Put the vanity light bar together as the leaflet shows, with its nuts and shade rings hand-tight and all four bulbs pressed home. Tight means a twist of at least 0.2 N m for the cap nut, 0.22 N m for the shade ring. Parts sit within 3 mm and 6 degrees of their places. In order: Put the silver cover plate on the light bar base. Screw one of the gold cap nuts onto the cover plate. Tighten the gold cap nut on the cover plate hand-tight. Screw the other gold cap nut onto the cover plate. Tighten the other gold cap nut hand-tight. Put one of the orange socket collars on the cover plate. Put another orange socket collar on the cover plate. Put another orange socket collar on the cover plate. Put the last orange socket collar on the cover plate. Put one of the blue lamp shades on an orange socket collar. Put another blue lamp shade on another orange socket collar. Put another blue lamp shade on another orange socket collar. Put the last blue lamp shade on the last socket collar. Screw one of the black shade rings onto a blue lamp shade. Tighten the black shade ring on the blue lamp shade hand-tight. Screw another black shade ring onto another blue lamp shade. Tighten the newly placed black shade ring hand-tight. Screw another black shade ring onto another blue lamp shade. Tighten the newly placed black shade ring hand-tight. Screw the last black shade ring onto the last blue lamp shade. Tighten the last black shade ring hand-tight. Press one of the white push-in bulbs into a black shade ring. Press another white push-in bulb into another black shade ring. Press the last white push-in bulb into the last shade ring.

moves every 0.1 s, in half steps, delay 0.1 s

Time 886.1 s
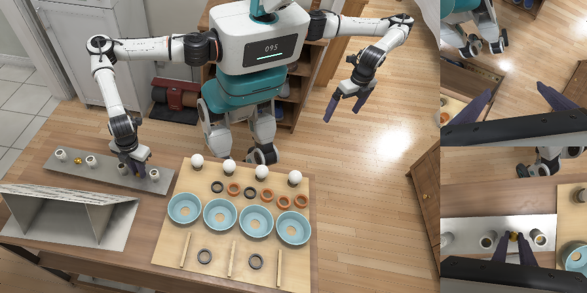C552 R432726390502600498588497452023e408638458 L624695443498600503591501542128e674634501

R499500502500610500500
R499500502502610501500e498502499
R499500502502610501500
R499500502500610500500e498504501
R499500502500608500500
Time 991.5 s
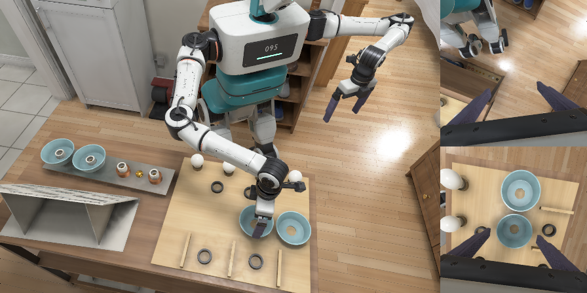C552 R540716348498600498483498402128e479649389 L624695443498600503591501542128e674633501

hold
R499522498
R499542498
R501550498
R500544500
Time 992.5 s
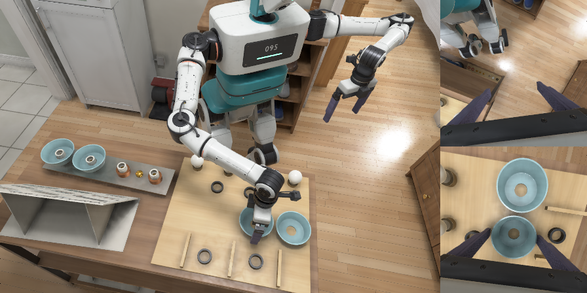C552 R540729347499600497483497402116e479654390 L624695443498600503591501542128e674633501

R498500499500500500460
R498500499500500500490
R500500500500500500490
R501500498500500500490
hold
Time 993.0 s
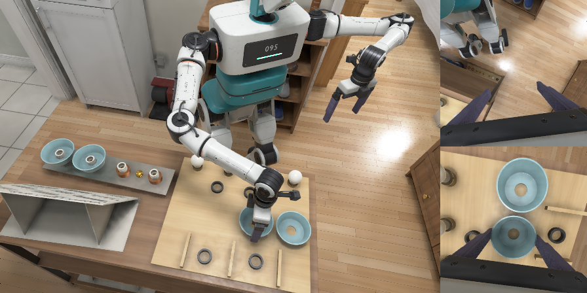C552 R540729347499600497483497402115e479654390 L624695443498600503591501542128e674633501

R500500500
hold
hold
R491482502
R478466507
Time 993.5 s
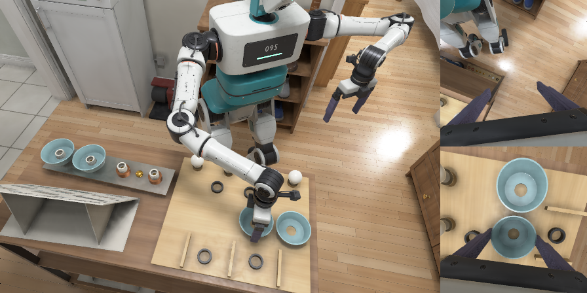C552 R539727348498600497483497401115e478654390 L624695442498600503591501542128e674633501

R452460518
R425462532
R409466538502502499500
R402470543
R400476542
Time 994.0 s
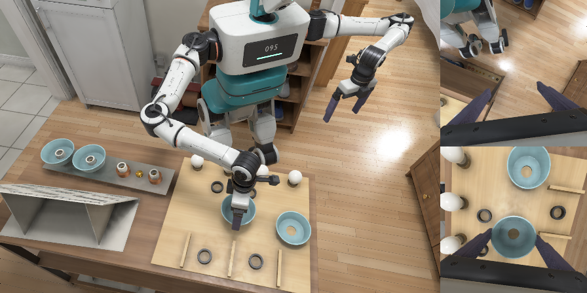C552 R519717356499600497482497402115e455650395 L624695443498600503591501542128e674633501

R399480540
R399482540
R398482542502502501500
R399484540
R399486538
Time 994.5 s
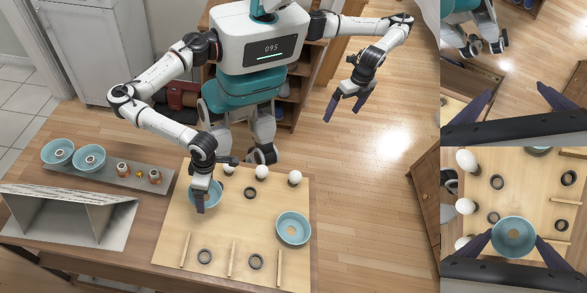C552 R491712367500600497481497402115e431646411 L624695443498600503591501542128e674633501

R397488537
R397490539501502502500
R399488540
R401488540
R400488542
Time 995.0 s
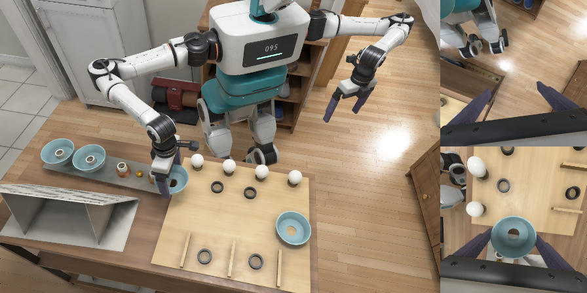C552 R462709378499600497481497402115e414639434 L624695443498600503591501542128e674633501

R400488542502502501500
R398488542e475482587
R397490539e483486582
R399494540500502500500e488488578
R403500539
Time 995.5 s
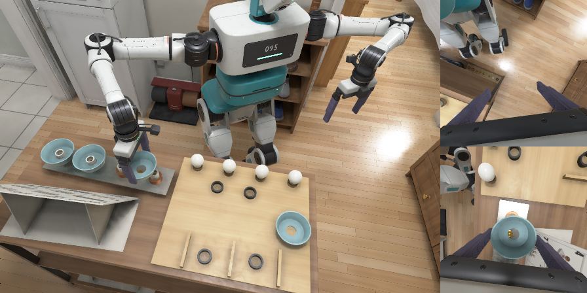C552 R434706389499600497479497402115e408633458 L624694442498600503591501542128e674633501

R415508534
R433514526
R463516515
R486516505
R498510499
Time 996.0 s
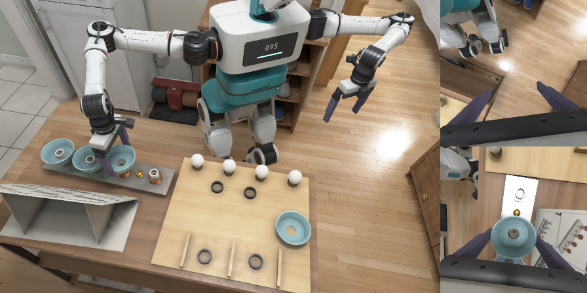C552 R419710395499600497479497402115e408631467 L624695443498600503591501542128e674633501

hold
hold
R500500500
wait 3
R500500500
R501502496
R501506496
R501508498
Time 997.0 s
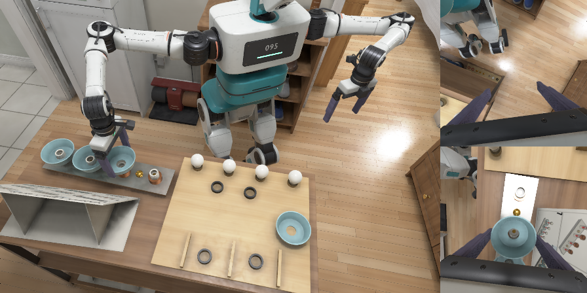C552 R419711395499600497479497402115e408631466 L624695443498600503591501542128e674633501

R500510500
R500510500
R500510500
R500508500
R500508500
